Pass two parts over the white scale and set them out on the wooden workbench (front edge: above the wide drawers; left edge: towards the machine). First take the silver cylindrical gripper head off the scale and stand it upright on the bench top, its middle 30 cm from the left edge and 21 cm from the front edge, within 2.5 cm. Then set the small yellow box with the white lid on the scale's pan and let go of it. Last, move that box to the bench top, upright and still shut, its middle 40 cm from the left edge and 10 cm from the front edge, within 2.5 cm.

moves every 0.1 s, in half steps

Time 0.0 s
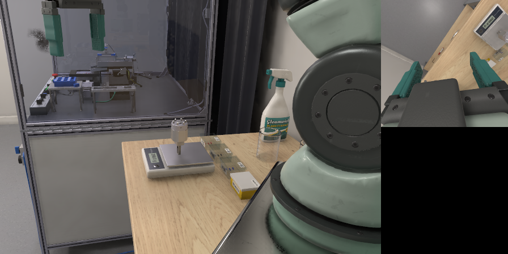C521 R441524407500600500551500586094e502445356

hold
R503502503500502500500
R509506505500504500500
R520510514500508500500
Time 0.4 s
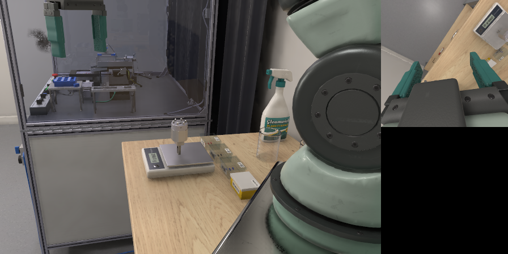C521 R442525408500600500553500585094e502445356

R530516523500512500500
R541522533500518500500
R551528539500522500500
R558532543500524500500
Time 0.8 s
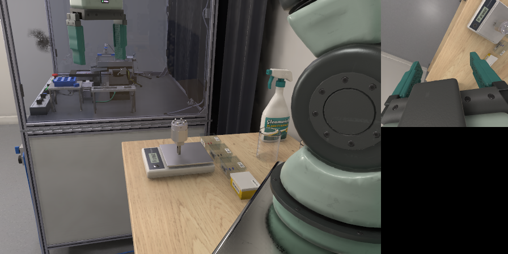C521 R452530415500600500564500577094e504444358

R562534548500526500500
R567536552500530500500
R570538554500532500500
R571538553500532500500
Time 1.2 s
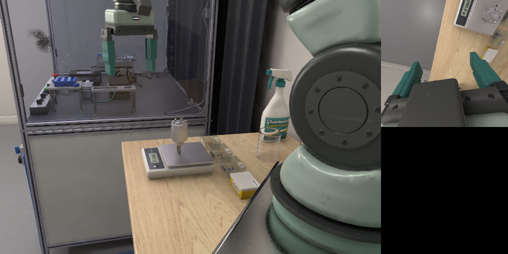C521 R466538425500600500579500561094e507445363

R571538553500530500500
R572540554501532499500
R565538553501530499500
R563536553500528500500
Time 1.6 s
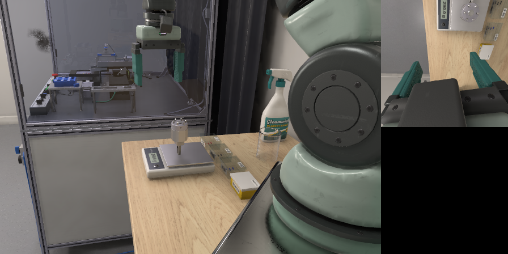C521 R481546436500600500591500542094e509448369

R557532548500526500500
R549528541500522500500
R544522535500518500500
R533518526500514500500
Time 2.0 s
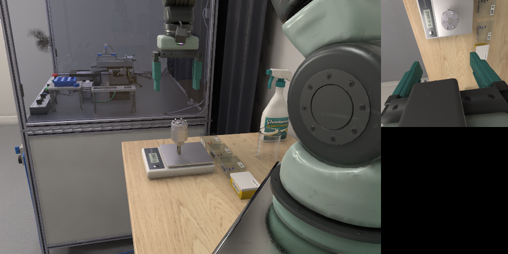C521 R490551443500600499596500529094e511452376

R522510518501510499500
R512506511
R504502504500502500500
hold
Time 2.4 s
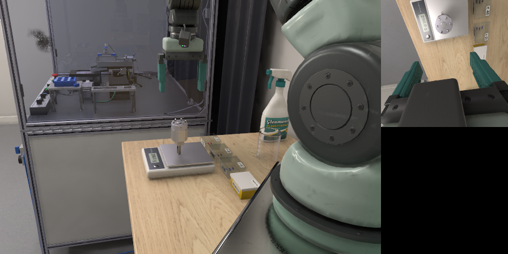C521 R493553446500600500597500524094e512453378

hold
R500502500
R500506506
R499512510
R499522518
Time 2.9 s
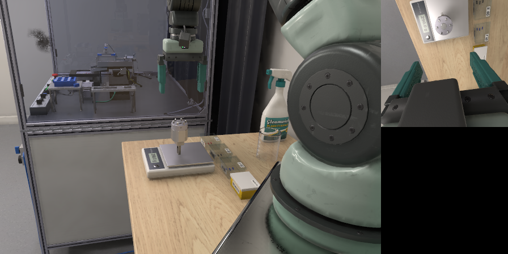C521 R493554447500600500597500524094e512454379

R498532526
R497540533
R496542537
R498544537
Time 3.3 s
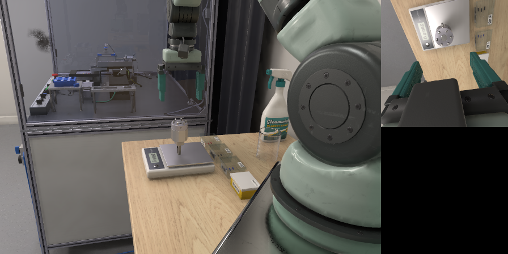C521 R493562453500600499597500524094e510461386

R498548531501500501500
R498546520
R496542510
R499532504
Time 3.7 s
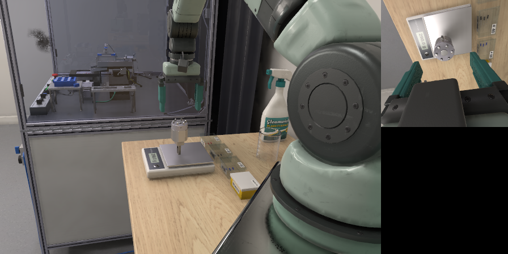C521 R492571458500600500597500524094e509468391

R500522500
R501510499
hold
hold
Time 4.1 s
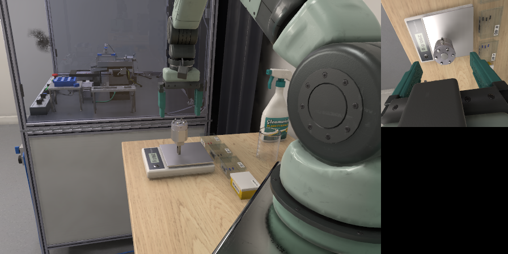C521 R492574458500600500597500524094e509470392

hold
R501504501500498500500
R500510503
R500518503500494500500
R500526503500492500500
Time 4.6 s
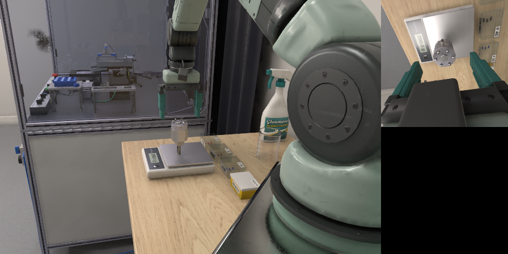C521 R492576458500600500596500526094e509471393

R500532503500490500500
R500536503500490500500
R500542503500488500500
R500542503500488500500
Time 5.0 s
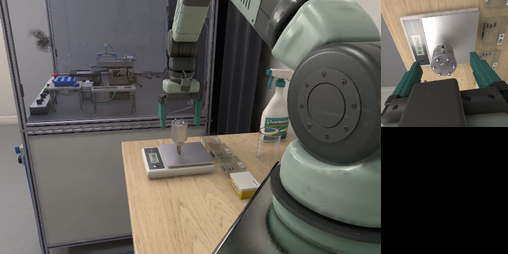C521 R493584459500600500594500534094e509475396

R500542500500490500500
R500538500500494500500
R500536500
R500530500
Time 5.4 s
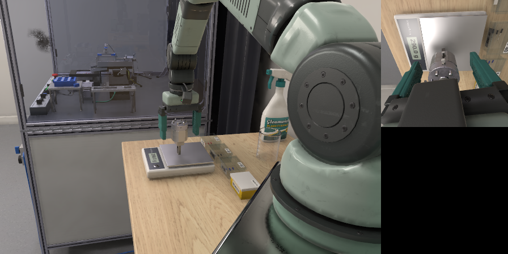C521 R493592459500600500592500539094e508481399

R500522500
R500514500
R499506501
hold
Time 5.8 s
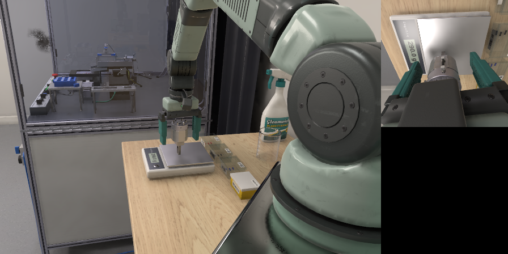C521 R493595459500600500592500538094e508483400

hold
hold
R500500497500500500469
R498500496
R498500493
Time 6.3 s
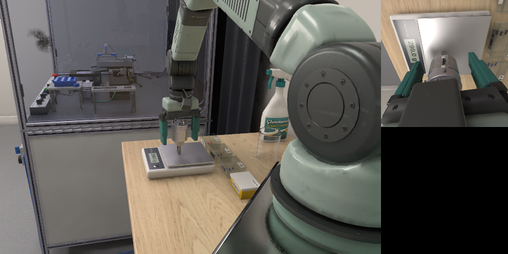C521 R492595459500600500592500538081e508483400

R498500493
hold
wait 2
R500500500500500500495
hold
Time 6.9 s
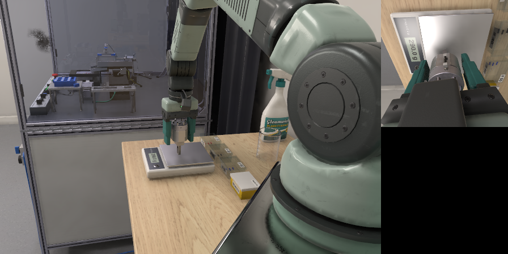C521 R492595458500600500592500538063e508482399

hold
hold
R500500500500500500495
hold
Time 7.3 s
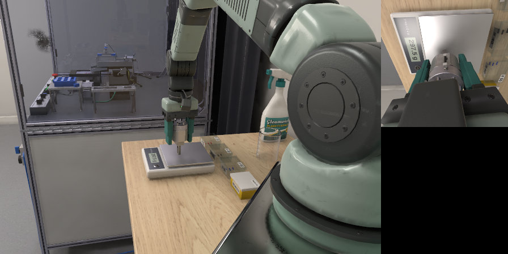C521 R492595458500600500592500539053e508482399

R500500500500500500495
hold
R500500500500500500495
hold
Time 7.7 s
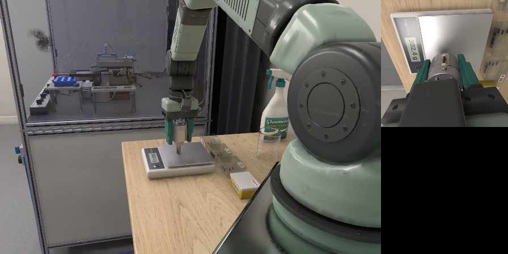C521 R492595458500600500592500539050e508482399

R500500500500500500495
hold
hold
hold
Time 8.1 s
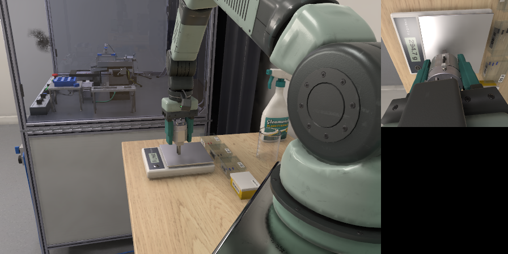C521 R492595458500600500592500539050e508482399

hold
hold
hold
hold
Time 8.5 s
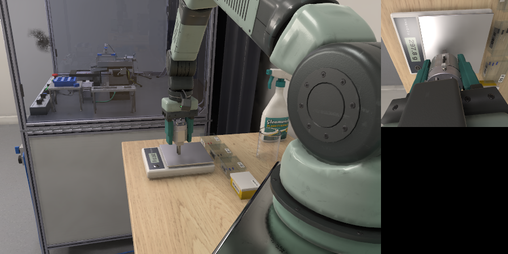C521 R492595458500600500592500539050e508482399

R500496500
R500490500
R501480501
R501472501
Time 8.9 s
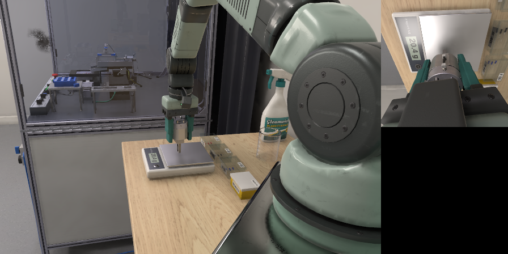C521 R492594458500600500592500539050e508481399

R504466496
R508464486
R519472474
R531488464
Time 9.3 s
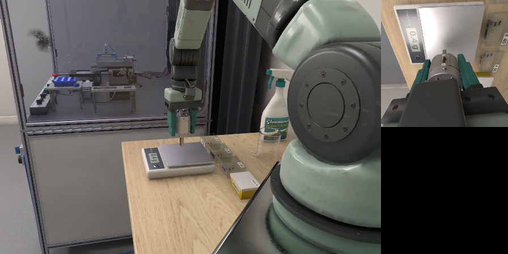C521 R495587454500600500592500538050e509474396

R535496459
R535498456
R537498455
R540500455
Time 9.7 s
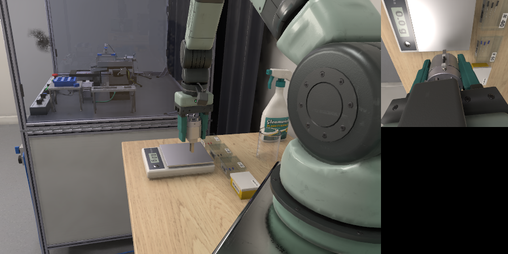C521 R503587445500600500592500539050e513468393

R540502455
R537508458
R527520468
R518534478
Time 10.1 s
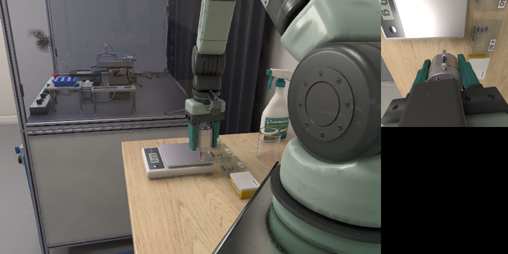C521 R509591437500600500592500538050e517464391

R508542488
R504542496
R501534499
R500528500
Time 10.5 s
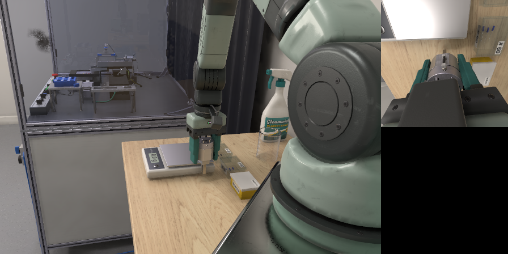C521 R510599436500600500592500539050e516469395

R500518500
R500512500
hold
hold
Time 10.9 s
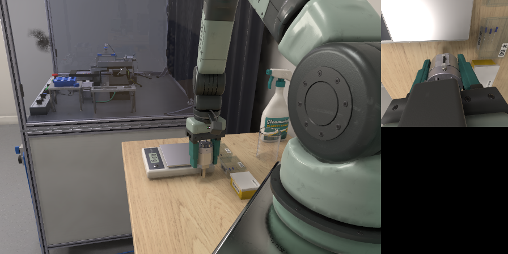C521 R510601436500600500592500539050e516471397

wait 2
R500500500
hold
R499502501
R499502501
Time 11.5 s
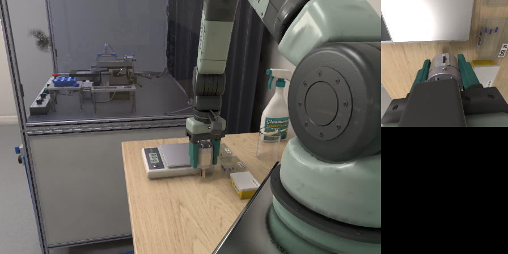C521 R510602436500600500592500539050e516472397

R500502500
R500502500500500503500
hold
R500500500
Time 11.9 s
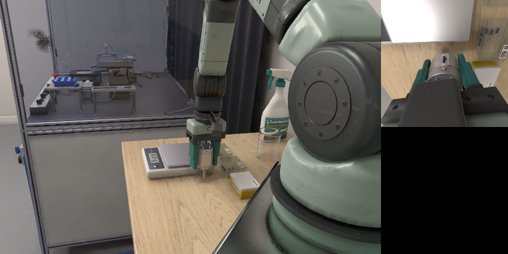C521 R510603436499600500592501538050e517472397

R499500499
hold
R500500500
R499500501
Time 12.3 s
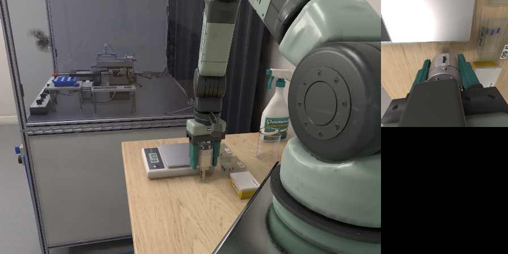C521 R510603436499600500592501538050e517472398

R499500501
R500500500
R500502500
hold
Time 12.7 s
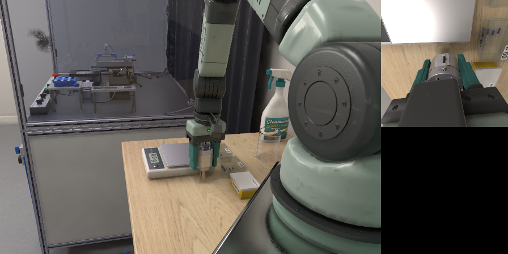C521 R510604436499600500592501538050e517473398

R500500500
R500500500
hold
R500500500
hold
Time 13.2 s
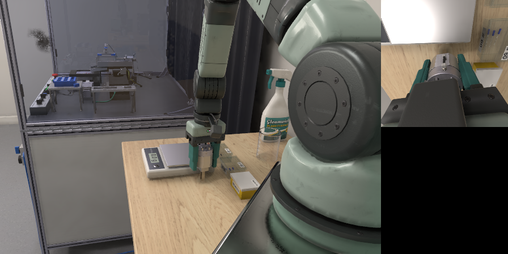C521 R510604436499600500592501538050e517473398

R500500500
hold
R500500500
hold
R500500500
hold
R500500500
R500500500
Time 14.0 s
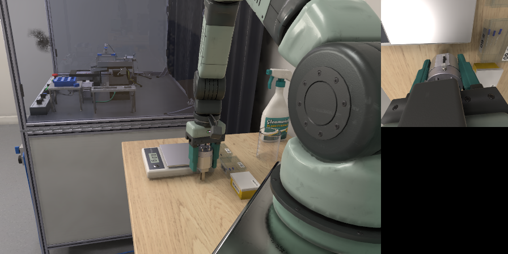C521 R510605436499600500592501538050e517474398

R500500500
R500500500
R501500501
R501500501
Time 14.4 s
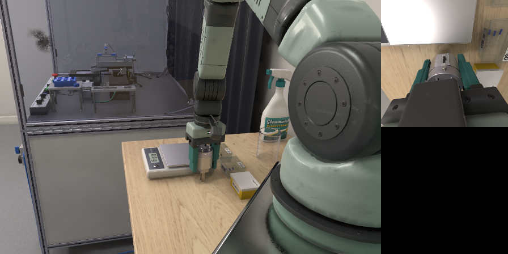C521 R510605436499600500592501538050e517474399

R500500500
R500500500
hold
R500502500
hold
R500498500
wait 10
R500498497
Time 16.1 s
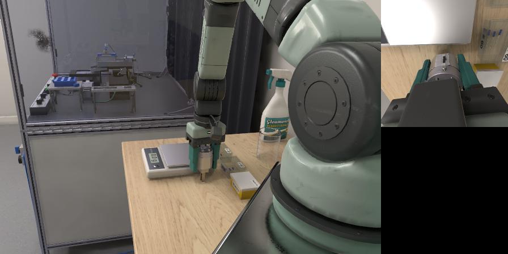C521 R510605436499600500592501538050e517474399

hold
R500500500
hold
hold
hold
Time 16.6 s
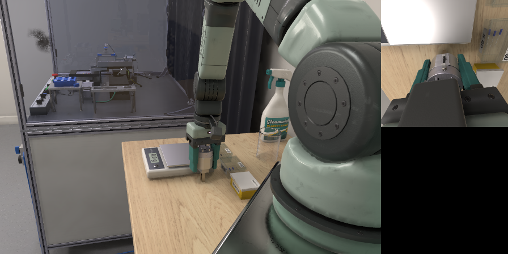C521 R510605436499600500592501538050e517474399

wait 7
R500502500500500500514
R500502500500500500508
hold
hold
hold
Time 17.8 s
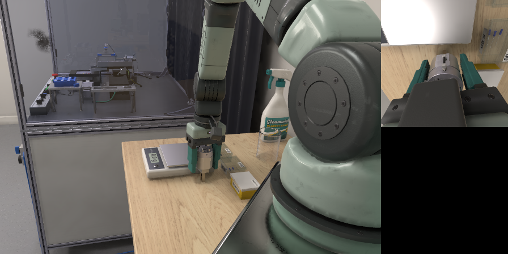C521 R510605436499600500592501538058e517474399

hold
hold
hold
hold
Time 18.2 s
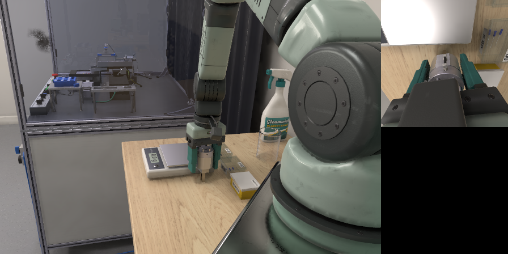C521 R510605436499600500592501538058e517474399

hold
hold
hold
hold
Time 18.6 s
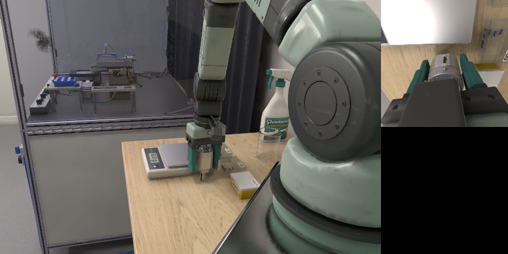C521 R510605436499600500592501538058e517474399

hold
R500500500500500500526
hold
hold
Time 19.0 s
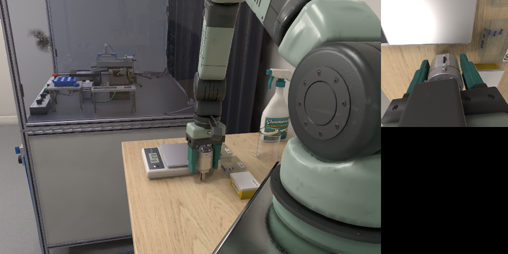C521 R510605436499600500592501538061e517474399

hold
hold
hold
hold
R499494501
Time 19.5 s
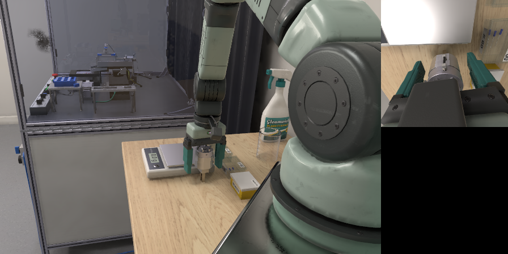C521 R510605436499600500592501538084e517474399

R499488501
R500476500
R500468500
R500458503
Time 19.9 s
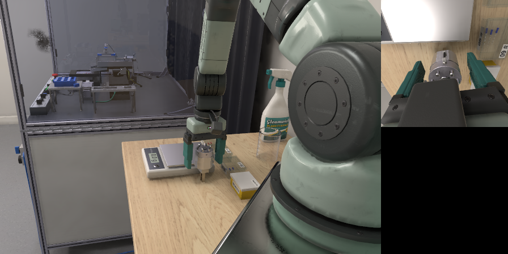C521 R510602436499600500592501538084e517471397

R500454500
R499452499
R499452499
R500454500
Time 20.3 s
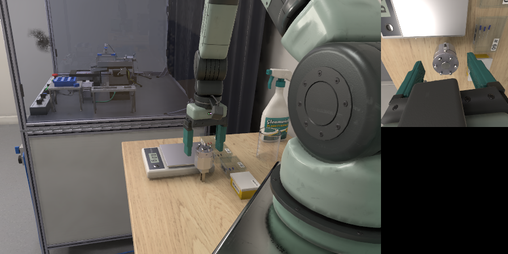C521 R510591436499600500592501539084e518464392

R501460499
R501470499
R500480500
R500490500
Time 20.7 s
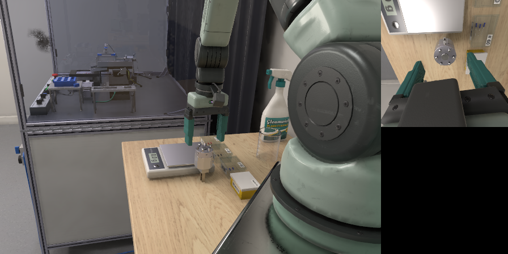C521 R510584436499600500592501538084e519460388

hold
hold
hold
R506498497
R514496497500502500500
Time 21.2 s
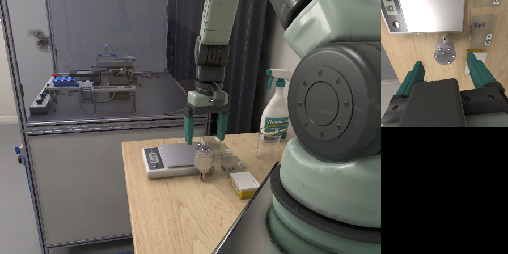C521 R510584436499600500592501539084e519459388

R525492494
R536490490500504500500
R548490487500506500500
R556492484499508499500
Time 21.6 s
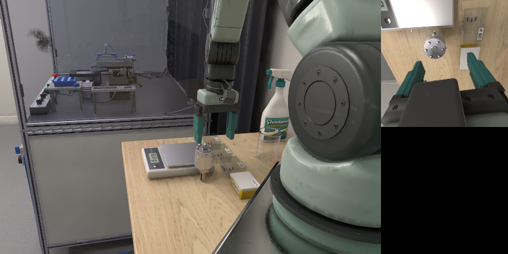C521 R517582433499600500593501536084e523456387

R562498481500508497500
R566502479501508499500
R567504478500508500500
R567508478500508500500
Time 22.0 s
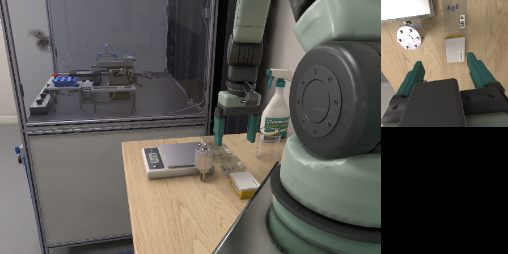C521 R529582430499600500595501531084e530454386

R555524483500508500500
R535542486499508499500
R515550492499506499500
R504546498501506499500
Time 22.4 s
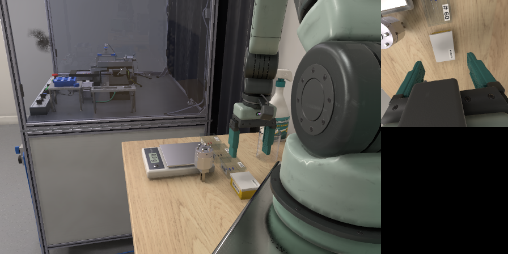C521 R539589426500600499597501525084e535458390

R500534500
R500524500500502500500
hold
hold
